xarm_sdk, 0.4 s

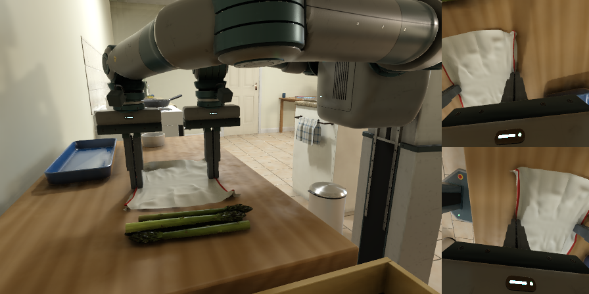R 497 127 14, 0 0 -100, 99 14 0, 2. L 674 164 15, 0 0 -100, 99 12 0, 2. Base. Camera 539 742 235, -10 -96 -24, -99 11 -2
right.set_servo_cartesian([496.8, 127.4, 14.2, -179.8, 0.2, 97.9])
right.set_gripper_position(11)
left.set_servo_cartesian([673.9, 163.6, 14.6, -179.9, -0.2, 97.1])
left.set_gripper_position(11)
base.move(0.0, 0.0, 0.0)

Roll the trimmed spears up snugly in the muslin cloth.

right.set_servo_cartesian([495.8, 127.5, 21.0, -179.8, 0.2, 97.9])
right.set_gripper_position(8)
left.set_servo_cartesian([675.7, 164.0, 22.0, -179.9, -0.2, 97.1])
left.set_gripper_position(0)
